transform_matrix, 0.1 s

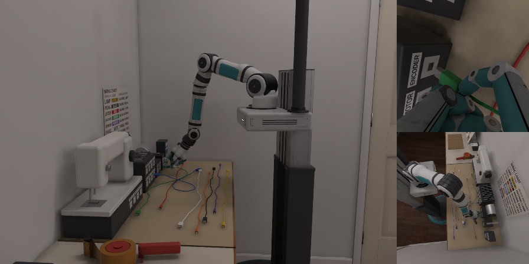R 525 -336 40, 56 -10 -82, -60 64 -48, 22, tips 0 24 113, 7 -4 131, -18 -16 87, -6 7 131, -27 -9 147. Base. Camera 384 1657 561, -1 -99 -15, -100 1 0
matrix: -0.574 -0.597 0.560 0.525 -0.762 0.641 -0.097 -0.336 -0.301 -0.482 -0.823 0.040; gripper: 0.022; thumb: 0.000 0.024 0.113; index: 0.007 -0.004 0.131; middle: -0.018 -0.016 0.087; ring: -0.006 0.007 0.131; little: -0.027 -0.009 0.147
base: 0.000 0.000 0.000

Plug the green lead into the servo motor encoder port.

matrix: -0.558 -0.605 0.568 0.533 -0.758 0.651 -0.051 -0.336 -0.339 -0.459 -0.821 0.037; gripper: 0.018; thumb: 0.000 0.028 0.107; index: 0.000 0.000 0.125; middle: -0.014 -0.016 0.093; ring: 0.000 0.002 0.125; little: -0.027 -0.009 0.146
